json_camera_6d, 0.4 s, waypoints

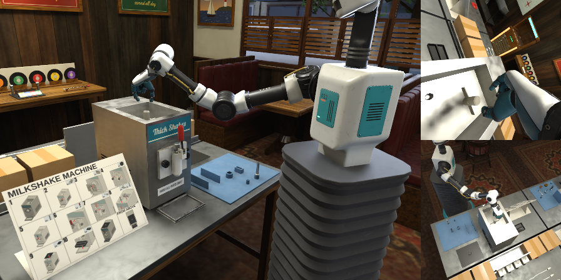R -284 -177 1323, 2 80 61, -98 -9 16, 28, tips 15 17 124, 15 76 125, 6 43 74, -10 40 66, -22 39 60. Base. Camera 759, 3 -93 -36
{"arm": {"position": [-0.284, -0.177, 1.323], "rotation": [-0.181, 0.599, -0.780, -0.983, -0.092, 0.158], "gripper": 0.028, "thumb": [0.015, 0.017, 0.124], "index": [0.015, 0.076, 0.125], "middle": [0.006, 0.043, 0.074], "ring": [-0.010, 0.040, 0.066], "little": [-0.022, 0.039, 0.060]}, "base": [0.000, 0.000, 0.000]}

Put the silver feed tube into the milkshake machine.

{"arm": {"position": [-0.284, -0.183, 1.320], "rotation": [-0.181, 0.600, -0.779, -0.983, -0.091, 0.158], "gripper": 0.028, "thumb": [0.015, 0.016, 0.124], "index": [0.015, 0.076, 0.125], "middle": [0.006, 0.044, 0.074], "ring": [-0.010, 0.040, 0.066], "little": [-0.021, 0.039, 0.059]}, "base": [0.000, 0.000, 0.000]}
